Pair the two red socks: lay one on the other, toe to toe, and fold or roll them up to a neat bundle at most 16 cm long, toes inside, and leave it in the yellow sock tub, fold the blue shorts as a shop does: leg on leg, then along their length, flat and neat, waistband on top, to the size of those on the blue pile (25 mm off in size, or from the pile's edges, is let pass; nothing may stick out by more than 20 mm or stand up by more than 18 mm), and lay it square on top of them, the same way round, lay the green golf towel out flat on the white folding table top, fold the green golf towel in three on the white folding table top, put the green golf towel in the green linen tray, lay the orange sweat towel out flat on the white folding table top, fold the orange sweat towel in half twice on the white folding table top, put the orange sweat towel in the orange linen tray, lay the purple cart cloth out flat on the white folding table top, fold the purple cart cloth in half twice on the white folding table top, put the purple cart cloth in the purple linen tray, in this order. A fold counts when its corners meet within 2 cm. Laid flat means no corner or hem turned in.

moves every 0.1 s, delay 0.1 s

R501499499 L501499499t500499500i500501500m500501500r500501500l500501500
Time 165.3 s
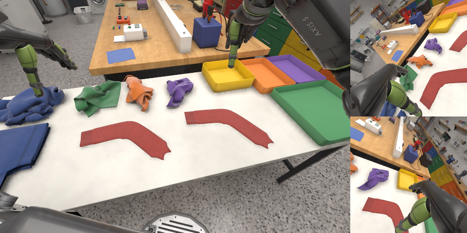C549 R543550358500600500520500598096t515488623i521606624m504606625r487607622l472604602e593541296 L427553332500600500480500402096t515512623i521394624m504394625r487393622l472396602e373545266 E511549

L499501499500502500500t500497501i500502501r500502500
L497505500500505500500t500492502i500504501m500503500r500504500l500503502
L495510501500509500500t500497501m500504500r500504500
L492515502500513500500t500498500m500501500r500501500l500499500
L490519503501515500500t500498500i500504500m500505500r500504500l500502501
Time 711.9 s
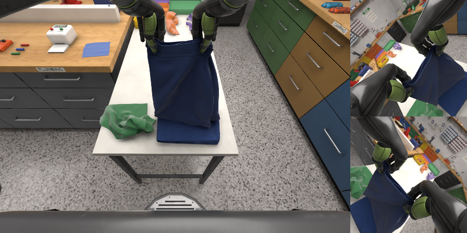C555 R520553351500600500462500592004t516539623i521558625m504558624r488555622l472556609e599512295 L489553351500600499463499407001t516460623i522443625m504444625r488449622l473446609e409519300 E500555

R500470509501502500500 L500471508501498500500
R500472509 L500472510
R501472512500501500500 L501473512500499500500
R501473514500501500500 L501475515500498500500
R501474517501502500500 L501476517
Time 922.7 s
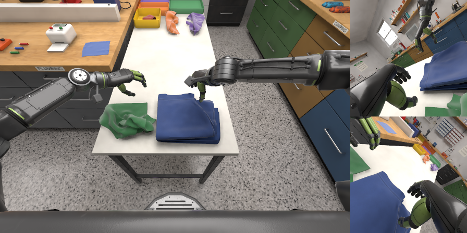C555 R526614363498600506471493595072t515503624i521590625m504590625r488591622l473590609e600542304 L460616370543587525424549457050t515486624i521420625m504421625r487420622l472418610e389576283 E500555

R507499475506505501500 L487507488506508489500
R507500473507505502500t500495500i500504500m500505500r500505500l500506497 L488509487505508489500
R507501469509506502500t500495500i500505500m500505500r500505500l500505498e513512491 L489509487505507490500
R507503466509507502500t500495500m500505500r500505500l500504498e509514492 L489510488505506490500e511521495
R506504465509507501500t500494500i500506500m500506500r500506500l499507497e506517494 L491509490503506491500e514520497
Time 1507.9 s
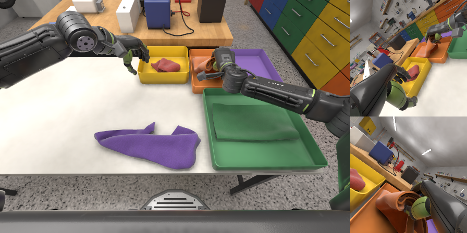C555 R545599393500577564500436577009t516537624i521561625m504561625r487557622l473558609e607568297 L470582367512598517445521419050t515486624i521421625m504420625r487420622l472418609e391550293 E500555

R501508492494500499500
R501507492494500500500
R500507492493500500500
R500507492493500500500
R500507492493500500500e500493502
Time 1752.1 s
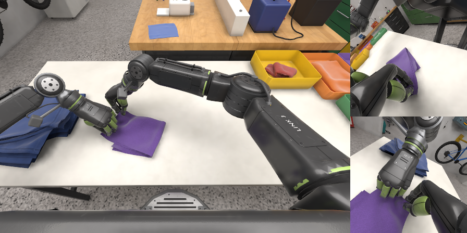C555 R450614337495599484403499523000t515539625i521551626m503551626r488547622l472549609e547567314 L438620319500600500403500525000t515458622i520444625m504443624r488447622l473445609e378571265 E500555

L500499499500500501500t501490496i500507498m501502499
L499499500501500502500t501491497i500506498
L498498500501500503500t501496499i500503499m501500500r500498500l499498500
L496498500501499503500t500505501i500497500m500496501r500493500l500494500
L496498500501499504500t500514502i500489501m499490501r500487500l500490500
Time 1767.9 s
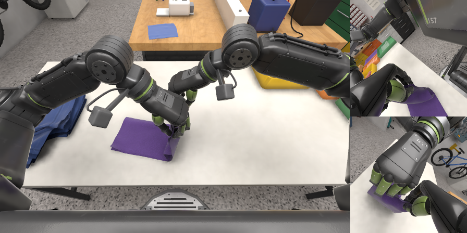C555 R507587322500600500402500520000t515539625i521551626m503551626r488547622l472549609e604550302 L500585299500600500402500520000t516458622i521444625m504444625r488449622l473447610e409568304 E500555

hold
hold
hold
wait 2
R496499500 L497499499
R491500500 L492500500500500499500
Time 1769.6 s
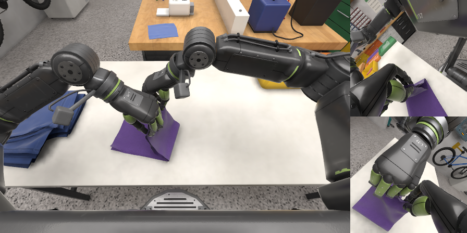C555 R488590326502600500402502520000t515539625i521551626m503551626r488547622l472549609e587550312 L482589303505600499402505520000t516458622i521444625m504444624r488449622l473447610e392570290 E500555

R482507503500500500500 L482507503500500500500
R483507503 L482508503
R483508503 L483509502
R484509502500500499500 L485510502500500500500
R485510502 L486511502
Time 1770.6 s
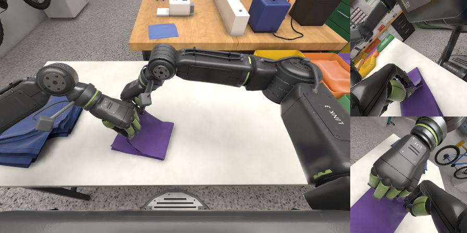C555 R470602329504600499402504519000t515539625i521551626m503551626r488547622l472549609e568556316 L464602306505600499402506520000t516458622i521444625m504444624r488449622l473447610e381571273 E500555

R494508500 L495509501
R497505500 L497505500
R499502500
hold
R501499499 L501499499
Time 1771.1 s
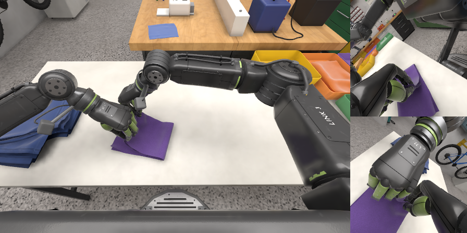C555 R468606330505600499402505519000t515539625i521551626m503551626r488547622l472549609e564558316 L462606307505600499402505520000t516458622i521444625m504444624r488449622l473447610e379571270 E500555

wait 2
R500501499 L499501499
R498503499 L498503498
R496505499 L496505497
R495506499 L495507497
R495508499 L494509497
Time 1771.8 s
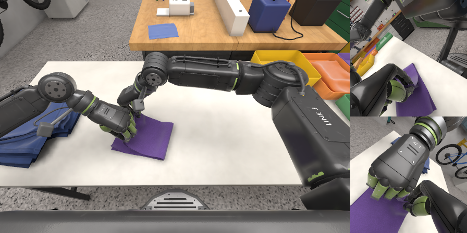C555 R466608330505600499402505519000t515539625i521551626m503551626r488547622l472549609e563559316 L460608306505600499402505520000t516458622i521444625m504444624r488449622l473447610e379571268 E500555

R495509499 L494509498
R495509499 L494509499
R495509499 L494509499
R495509500501500500500e493501500 L494510499
R495509500 L495510499
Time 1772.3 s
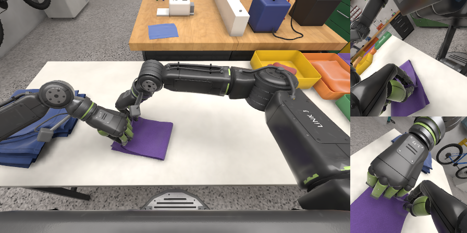C555 R463614330505600499402505519000t515539625i521551626m503551626r488547622l472549609e560562316 L457613306505600499402505520000t516458622i521444625m504444624r488449622l473447610e377570265 E500555

R496508500 L497508500
R497507500 L497507500
R498504500 L498505500
R499502499 L499503500
R500501499
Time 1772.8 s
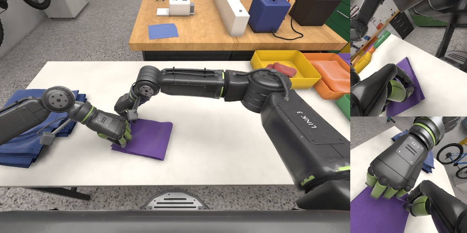C555 R461618330505600499402505519000t515539625i521551626m503551626r488547622l472549609e557563316 L455618306505600499402505520000t516458622i521444625m504444624r488449622l473447610e377571263 E500555

hold
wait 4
R502498500
hold
hold
hold
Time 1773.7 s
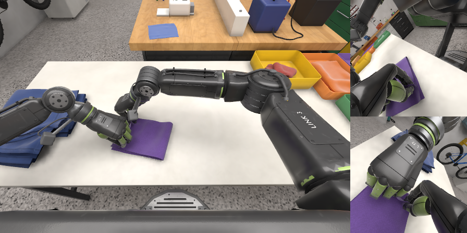C555 R461618330505600499402505519000t515539625i521551626m503551626r488547622l472549609e557564316 L455618307505600499402505520000t516458622i521444625m504444624r488449622l473447610e377571263 E500555

R500499499t501519493i499489496m501495497r500501500l500501500 L500498500t500492497i499507498m500503499
R498499499500500501500t501511496i499495498m501499498r500504500l500504500 L499498500501500501500t500494498i500506498
R497499500500500502500t500497499i499507500m500508500r500512500l499511500 L497499500501500503500t500497499i500503499m500501500r500497500l500497500
R496499500501500502500t499499499i499505500m500504499r500507500l499507500 L496499500501500503500t499505501i500497500m500496500r500492500l500492500
R496499500501500502500t500486499i499517498m500516499r500516501l500515500 L496499500501500503500t499515502i500488500m500489500r500488500l500488500
R495499500501500503500t500494500i500508499m500505500r500505500l501505500 L495499501501500503500t499512502i500492500m500493500l499490500
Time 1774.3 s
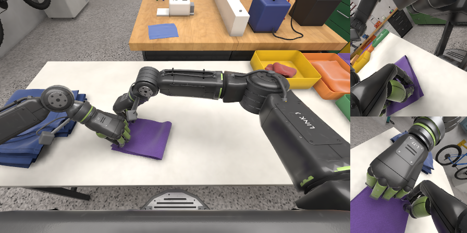C555 R459618331503600500402503519003t515538624i521555626m504557625r488556622l472558609e557564316 L453618307502600500402502520003t516460623i521443625m504442625r488444622l473442610e376571263 E500555

R495499501t500485500i500515499m500514500r500510499l499513500 L495499501500500503500t499518501i500485500m500486500r500488500l500488500
R495500501500500502500t500495500i500504500m500504500r500505499l500506500 L495498500500500504500t500506500i500495500m500496500r500493500l500493500
R495499500500500503500t500486500i500514500m500514500r500513500l499516500 L496499499501500503500t500512500i500488500m500488500r500490500l500488500
R496499499t500496500i500504501m500504500r500507500l501506500 L497499500501500502500t500504500i500497500m500497500l500494500
R498498499501500502500t500490500i500510500m500510500r500512500l501510500 L498499500501500502500t500509500i500492500m500492500r500490500l500490500
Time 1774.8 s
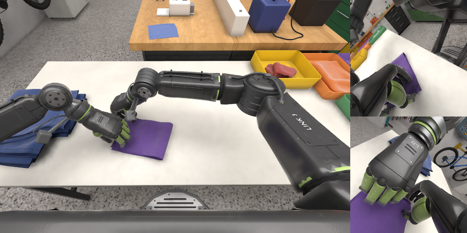C555 R456618331498600500402498519037t515521624i521573625m504573625r487571622l471575610e555566315 L450618307496600501402496520037t515479624i521427625m504427625r488429622l472426610e376570263 E500555

R499498500l501506499 L499499500
R500499500t500494500i500505500 L500499499500500501500
hold
Rl500501500
hold
R501498499 L501498499
R501496499 L500495499501499498500
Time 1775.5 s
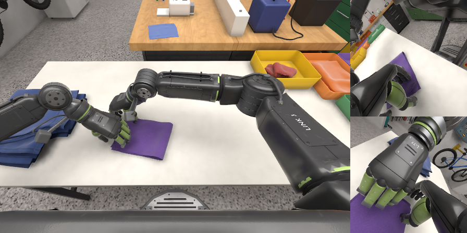C555 R455618332497600501402497519052t515513624i521580625m504580625r487580621l472583609e555566315 L449618308495600501402494520050t515486624i521421625m504421625r488421622l473418610e376569263 E500555

R501493499 L498493499502499496500
R501490500 L497491498503499495500
R501488501500501501500 L496490498503499494500
R501488501 L495492499504499492500
R502489501 L495496498504498491500
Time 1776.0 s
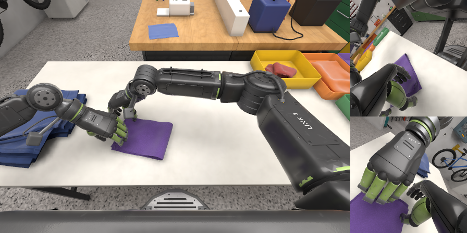C555 R455614332496600501402496520052t515513624i521580625m504580625r487580621l472583609e555565316 L448615308502600505402501518050t515486624i521421625m504421625r488421622l473418610e374566258 E500555

R502490501 L495498498504498492500
R502491501 L495498498504499492500
R502491502 L495499497504499491500
R503491502 L495499497504498491500
R503492502 L496499498504498491500
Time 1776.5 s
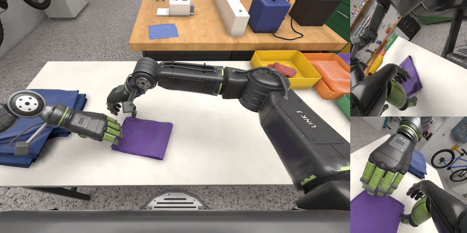C555 R455609333496600501402496520052t515513624i521580625m504580625r487580621l472583609e556562316 L445614307518597513403516516050t515486624i521421625m504421625r488421622l473418610e370558249 E500555

R503493503500501500500 L496499497504498491500
R503494504 L495499497504498492500
R504494503 L495499497504498492500
R504496503 L495500497504498493500
R503497503 L496500497503498494500
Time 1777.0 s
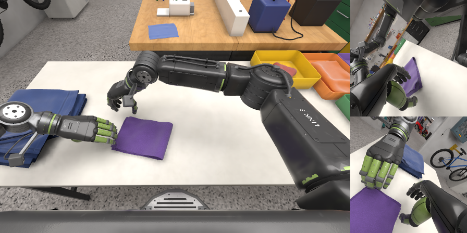C555 R457606335496600501402496521052t515513624i521580625m504580625r487580621l472583609e557561316 L443613307533592521406531514050t515486624i521421625m504421625r488421622l473418610e369551243 E500555

R503498502 L498499498502499495500
R502498501500501500500 L499499498502499497500
hold
R501499499500500500500
L501499499
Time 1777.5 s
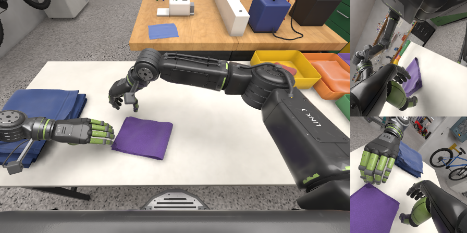C555 R457606337496600501403496522052t515513624i521580625m504580625r487580621l472583609e557561316 L441613306540588526408537513050t515486624i521421625m504421625r488421622l473418610e369547241 E500555

hold
Lt500499500
L503499500499500503500
L505498501498499506500t500498500r500501500l500501500
L508498502496497509500t500499500i500501500m500501500
L510499502495497511500m501500500l500502500
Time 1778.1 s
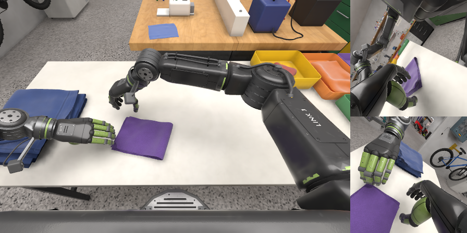C555 R458606337496600501402496522052t515513624i521580625m504580625r487580621l472583609e557561316 L442613306536590525407534512049t515485624i521421625m504421625r488421622l473418610e369548241 E500555

L510499503495497512500t500495500i500503500m500501500
L511499503495496512500t500500501i500500501m500499500r500501500
L511499504494496511500t500496500i500502500m500501500
L511500504494497510500t500501500i500501500
L511501504494498509500i500501500
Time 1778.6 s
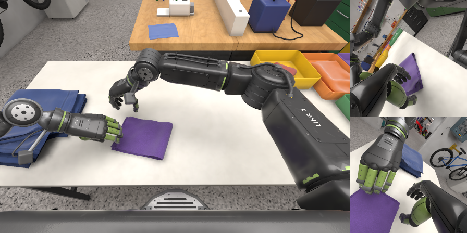C555 R457606337496600501402496522052t515513624i521580625m504580625r487580621l472583609e557561316 L446614308514598516401514503046t515483625i521422626m504421625r488422622l473420610e370557247 E500555

L510502503494498508500t500502500
L510503503494498507500
L510504503494499506500
L509507502494500505500
L508508502496500503500i500499500
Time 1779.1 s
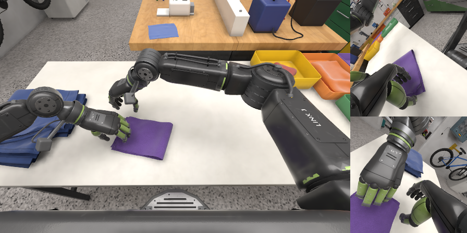C555 R457606336496600501402496522052t515513624i521580625m504580625r487580621l472583609e557561316 L451616310499600505400499500045t515483624i521423626m504422625r488422622l473420610e374568258 E500555

L506507501497500502500
L504505500
hold
L502500499500500500500
hold
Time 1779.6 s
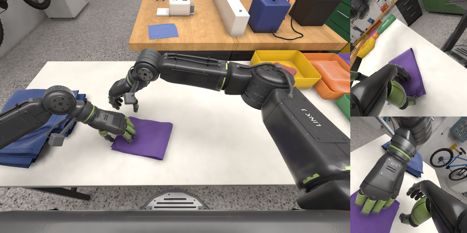C555 R457606336496600501402496522052t515513624i521580625m504580625r487580621l472583609e557561316 L453620311496600500400496500046t515483624i521423626m504422625r488422622l473420610e377572262 E500555

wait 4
L500500499
hold
hold
hold
L503499499500499500500t500498500i500502500r500506500l500506500
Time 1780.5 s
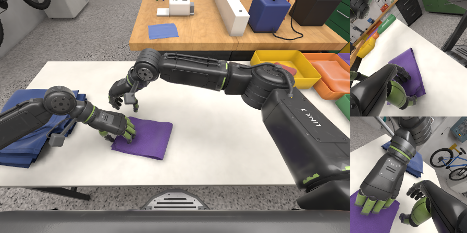C555 R457606336496600501402496522052t515513624i521580625m504580625r487580621l472583609e557561316 L453620311496600500400496500046t515483624i521422626m504422625r488422622l473420610e377573262 E500555

L506499498t500493499i500504499m500501500
L507499498500499504500t500495500i500506500m500504501l500503500
L506497499500499509500t500496500i500505500m500504500r500503500l500503500
L506497499500500513500t500497500i500504500m500505500
L506497499500500515500t500497500i500505500m500505500r500503500l500503500
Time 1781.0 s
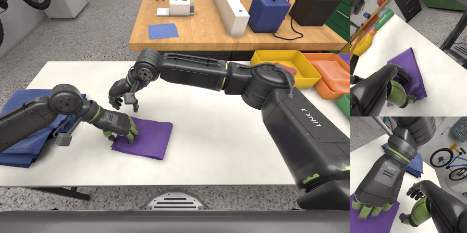C555 R457606336496600501402496522052t515513624i521580625m504580625r487580621l472583609e557561316 L455620310487599499401487498036t515478624i521428626m504426625r488429622l473426610e379574266 E500555

L506497499500499516500t500497500m500505500l500503500
L506497499500499516500t500499500i500501500m499500500r500505500l500505500
L504498499500500510500t500492498i500505499m500502499r500505500l500506500
Lt500501500i500501500m500501500r500501500l500501499
L501499499t500495499i500504499m500502500r500503500l500503499
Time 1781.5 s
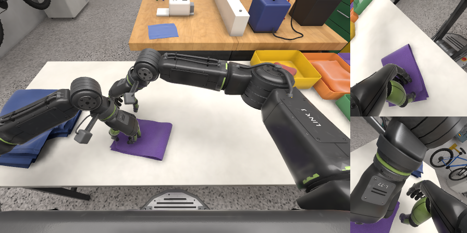C555 R457606336496600501402496522052t515513624i521580625m504580625r487580621l472583609e557561316 L456619310464593499407464497025t515472623i521434625m504430625r488435622l473433610e386577278 E500555

Lt501492499i500505499m500503500l500502500
Lt500501501i500498500m500501500r500498500l500497500
Ll500496500
hold
hold
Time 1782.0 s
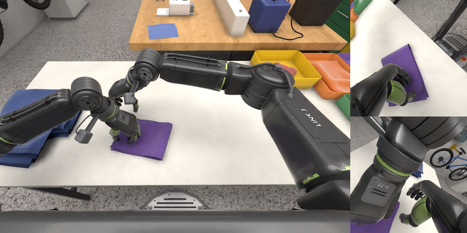C555 R457606336496600501402496522052t515513624i521580625m504580625r487580621l472583609e557561316 L456619310465594499407465498024t515472624i521433625m504433625r488433622l473430609e387577278 E500555

L498498499501499495500t500504500i500496500m500497500r500496500l500497500
L495498498501499491500t500506500i500495500m500495500r500494500l500495500
L494499498501500490500t500507500i500494500m500493500r500493500l500494500
L494500499500501491500
L494500500500501490500t500506500i500494500m500494500r500495500l500494500
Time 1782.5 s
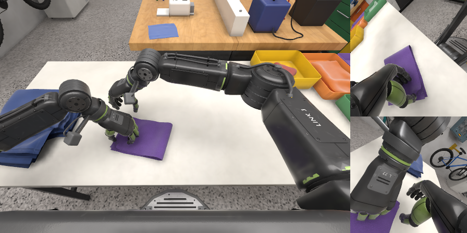C555 R457606336496600501402496522052t515513624i521580625m504580625r487580621l472583609e557561316 L454619310478598499402478497039t515480625i521426625m504426625r488425622l473424609e381575270 E500555

L495500500500500489500
L497501499500500490500
L498501499500500491500
L499501499501500492500
L500501499501500494500
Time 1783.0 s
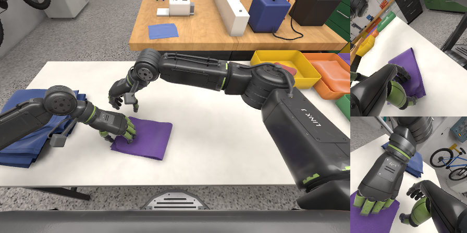C555 R457606336496600501402496522052t515513624i521580625m504580625r487580621l472583609e557561316 L453620310495600500400495497047t515484625i521422625m504422625r488422622l473420609e377573263 E500555

L500500499500500496500
L500499499500500497500
hold
hold
L502499499t500497500r500501500l500502500
L504500499500499500500t500492499i500502500m500501500r500503500l500504500
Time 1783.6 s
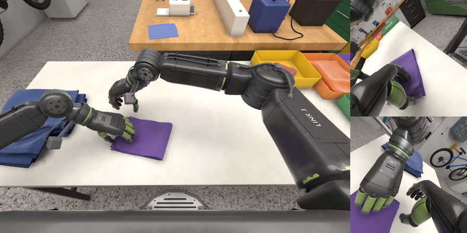C555 R457606336496600501402496522052t515513624i521580625m504580625r487580621l472583609e557561316 L453620310501600500400501497047t515484625i521422625m504422625r488422622l473420609e376572260 E500555

Lt500497500i500504500m500504500
L503499498t500495499i500502500m500501500r500504500l499504500
L503499499t501490498i500506499m500503499r500504500l499504500
L503499499t501482496i500508499m500504499
L503499499500499500500t501484496i500509499m500505499r500503500
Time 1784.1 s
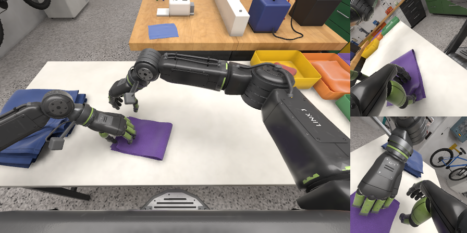C555 R457606336496600501402496522052t515513624i521580625m504580625r487580621l472583609e557561316 L454620310501600500400501497037t515476624i521425625m504424625r488427622l472425609e376572260 E500555

L503499499t501488497i500507499m500505500r500503500l500503500
Li500505499m500505500r500504500l500504500
Lt500499501i500503500r500505500l500505500
Lt498516505i500495502m500500501r500499500l500499500
hold
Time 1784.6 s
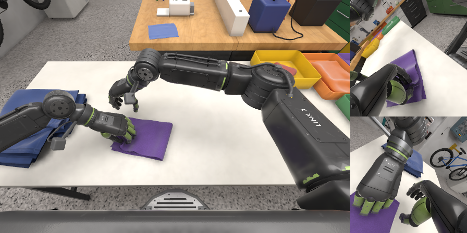C555 R457606336496600501402496522052t515513624i521580625m504580625r487580621l472583609e557561316 L455620310501600500400501496010t517460620i521436624m504432624r488432622l472430609e376572260 E500555

Lt499514503m500498501
hold
hold
hold
L500498499500498505500t500502500i500498500m500499500r500499500l500499500
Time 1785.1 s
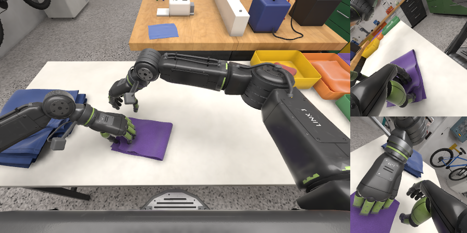C555 R457606336496600501402496522052t515513624i521580625m504580625r487580621l472583609e557561316 L455620310501600500400501496031t515476625i521431626m504430625r488430622l472428609e376572260 E500555

L500497499499496509500m500498500r500498500l500498500
L502496499499494510500i500498500
L504497499499494510500t500499500i500501500m500501500r500501500l500501500
L504497498499494510500m500501500l500501500
L504497498499493509500
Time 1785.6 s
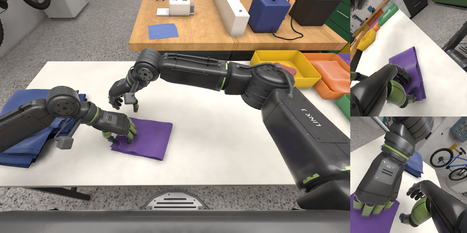C555 R457606336496600501402496522052t515513624i521580625m504580625r487580621l472583609e557561316 L454620310487599498402487488034t515478625i521429626m504429625r488428622l472426609e378574265 E500555

L504498498499492507500
L504498498499491505500t500499500i500501500r500504500l500504500
L503498498499490504500t500494499i500503499m500501500r500506500l500506500
L503499498499490503500t500495500i500505500m500505500r500504500l500504500
L502500498501491499500t500496500i500502500m500501500r500503500l500504500
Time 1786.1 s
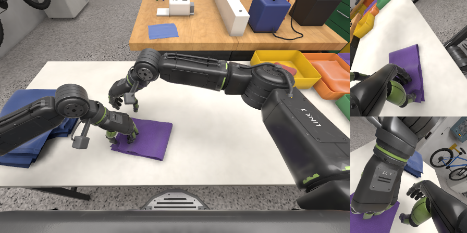C555 R457606336496600501402496522052t515513624i521580625m504580625r487580621l472583609e557561316 L455619309476597493407475473030t515475624i521431625m504430625r488433622l472430609e381575270 E500555

L501500498502492495500t501492498i500505499m500503499r500502500l500503500
L500501498504495491500t500498500i500502500m500501500r500504500l500505500
L499502498505498488500t501493498i500504499m500503499l500503500
L498501498505500487500t500502500i500499500m500499500
L498501498505500488500t499504501m500501501r500496500l500496500
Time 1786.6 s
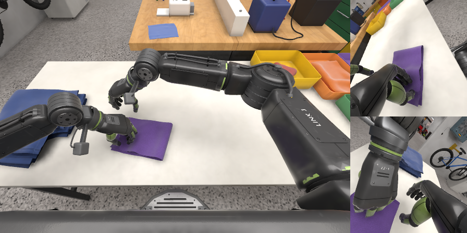C555 R457606336496600501402496522052t515513624i521580625m504580625r487580621l472583609e557561316 L456620308488599495409487461018t516468624i521436625m504434625r488438622l472436609e377573262 E500555

L499501498505500490500i500498501m500500501
L500500499504500492500
hold
hold
hold
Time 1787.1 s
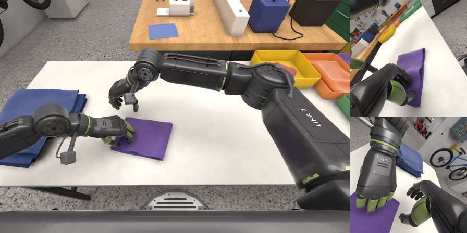C555 R457606337496600501402496522052t515513624i521580625m504580625r487580621l472583609e557561316 L456620308505600502408505461022t515471624i521435626m504434626r488434622l472432609e373567253 E500555

hold
hold
L500500499t500501500
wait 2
Lt500503500i500499500m500499500r500499499l500499500
L502500500
L503500500t500505500i500497500m500497500r500497500l500497500
L503499500t500505501
L503499500t500507501i500496500m500497500r500496500l500496500
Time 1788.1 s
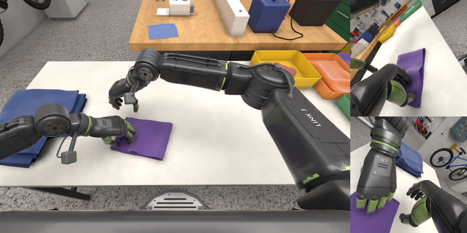C555 R457606337496600501402496522052t515513624i521580625m504580625r487580621l472583609e557561316 L456621309504600502408505461024t515473624i521434625m504433626r488433621l473431609e373568254 E500555

L503500500m500498500
L503500500t500508500i500496500m500496500r500496500l500496500
L503500500
L503500500t499508500i500496500m500496500r500496500l500496500
L502499500t499507500
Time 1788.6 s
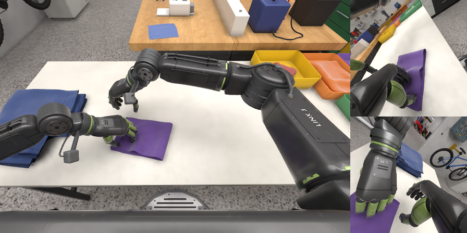C555 R457606337496600501402496522052t515513624i521580625m504580625r487580621l472583609e557561316 L457620309505600502408505461036t515479624i521429625m504428626r487427622l473426609e373569255 E500555

L502499500t500508500i500495500m500497500r500496500l500496500
L503500500t500507500i500497500r500498500
L503500500m500498500
Lt500503500
L501499499
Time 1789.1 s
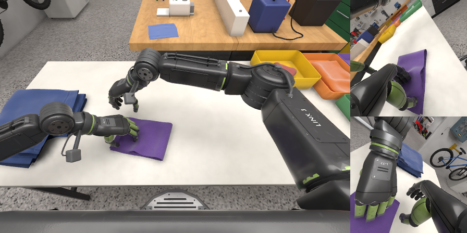C555 R457606337496600501402496522052t515513624i521580625m504580625r487580621l472583609e557561316 L458620310504600502408505461047t515486624i521424625m504424626r487423622l473421609e374570256 E500555

L501499499t500501500
Lt501500500i500501500m500501500r500503500l500504500
L501498499t500497500i500502500r500506500l500506500
L501496499500501500500i500501499r500504500l500504500
L500494499500503499500t500499501i500497500m500498500r500497500l500497500
L499493500500505499500t500501500i500495500m500496499r500492500l500493500
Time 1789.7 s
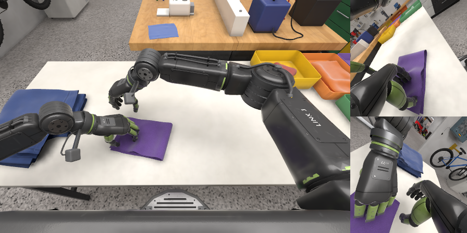C555 R457606336496600501402496522052t515513624i521580625m504580625r487580621l472583609e557561316 L458620310505600502408505462044t515484624i521426625m504424626r487428622l473426609e374570256 E500555

L499493500501507500500l500493500
L498495498500508501500m500497500
L497497498500509501500
L496499498500510500500r500499500
L495499497500511500500
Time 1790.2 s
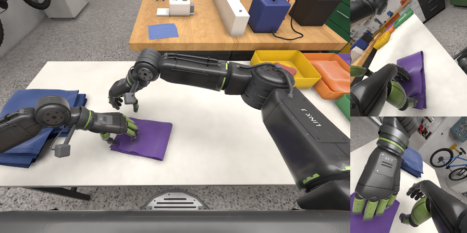C555 R457606336496600501402496522052t515513624i521580625m504580625r487580621l472583609e557561316 L457618309505600501403505476050t515486624i521421625m504420625r487420621l473418609e374569256 E500555

L495499496500510501500
L496499496500510501500
L498499496500510501500
L499500496500510501500
L500503497500508501500
